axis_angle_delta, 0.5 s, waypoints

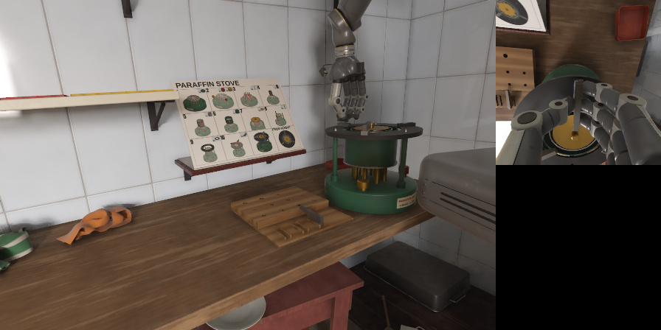R 639 36 272, 3 -7 -100, 38 -92 8, 5, tips 0 -16 176, 30 13 178, 0 12 178, -30 12 178. Base. Camera -228 487 355, 96 -12 -25, -14 -99 -6

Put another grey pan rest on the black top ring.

position: -0.2 -0.2 -0.2; gripper: 0.0; thumb: 0.0 1.3 -0.5; index: 0.0 -0.6 -0.3; middle: 0.0 -1.1 -0.5; ring: 0.0 -0.7 -0.2
base: 0.0 0.0 0.0
